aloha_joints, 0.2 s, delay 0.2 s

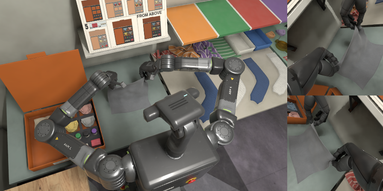R joints 104 43 -97 110 -107 58 -138, 501 -90 956, -1 0 -100, 84 54 -1, 0, tips 14 42 123, 21 56 125, 5 52 124, -13 51 122, -28 53 110. L joints 79 41 -65 110 64 -76 32, 502 100 954, -1 1 -100, -84 55 1, 1, tips 16 -39 123, 21 -55 125, 4 -55 125, -12 -51 122, -28 -52 109. Torso joints 249. Base. Camera -114 215 1901, 46 -23 -86, -34 -94 7
[1.373, 0.713, -1.138, 1.921, 1.118, -1.329, 0.554, 0.01, 0.016, -0.039, 0.123, 0.021, -0.055, 0.125, 0.004, -0.055, 0.125, -0.012, -0.051, 0.122, -0.028, -0.052, 0.109, 1.816, 0.742, -1.694, 1.922, -1.865, 1.008, -2.414, 0.00, 0.014, 0.042, 0.123, 0.021, 0.056, 0.125, 0.005, 0.052, 0.124, -0.013, 0.051, 0.122, -0.028, 0.053, 0.110, 0.249, 0.000, 0.000, 0.000]

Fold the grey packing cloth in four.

[1.327, 0.716, -1.175, 1.897, 1.065, -1.258, 0.543, 0.00, 0.016, -0.045, 0.121, 0.021, -0.050, 0.124, 0.004, -0.053, 0.124, -0.012, -0.051, 0.122, -0.028, -0.053, 0.109, 1.754, 0.738, -1.718, 1.901, -1.939, 0.953, -2.404, 0.00, 0.016, 0.047, 0.121, 0.020, 0.051, 0.123, 0.005, 0.052, 0.124, -0.013, 0.051, 0.122, -0.028, 0.053, 0.110, 0.251, 0.000, 0.000, 0.000]
